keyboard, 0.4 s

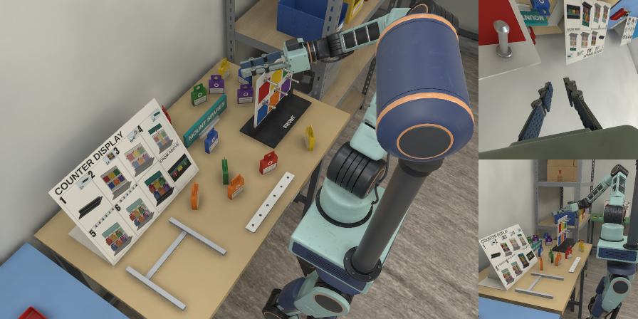R 31 876 1044, -96 25 -9, 6 -14 -99, 30. Base. Camera 2018, 0 79 62, 100 0 0

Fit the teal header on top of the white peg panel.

> a52 f10 s10 i7 q12 l9
